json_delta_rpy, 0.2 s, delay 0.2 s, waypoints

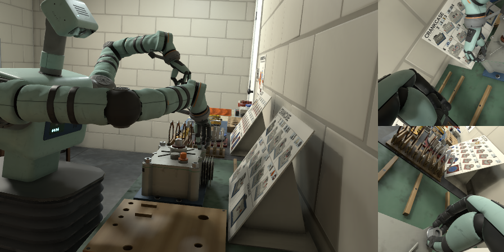R 495 192 977, 0 0 -100, 24 97 0, 13, tips 13 27 105, 18 53 105, 3 52 106. L 362 360 1141, 0 0 -100, -98 20 0, 0, tips 18 -37 67, 14 -40 105, 5 -37 62. Camera 741 -872 1241, -26 95 -18, 96 28 6

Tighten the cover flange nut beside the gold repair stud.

{"right": {"position": {"x": -0.6, "y": 0.3, "z": -0.9}, "rotation": {"roll": -0.1, "pitch": 0.0, "yaw": -17.5}, "grip": 0.00, "thumb": {"thumb_x": 0.0, "thumb_y": 4.3, "thumb_z": -0.1}, "index": {"index_x": -0.1, "index_y": -4.4, "index_z": -0.1}, "middle": {"middle_x": 0.1, "middle_y": -5.2, "middle_z": -0.2}}, "left": {"position": {"x": 0.5, "y": 0.0, "z": -0.1}, "thumb": {"thumb_x": 0.0, "thumb_y": 0.0, "thumb_z": 0.1}, "index": {"index_x": -0.6, "index_y": -1.5, "index_z": 0.6}, "middle": {"middle_x": 0.0, "middle_y": -0.3, "middle_z": -0.3}}}
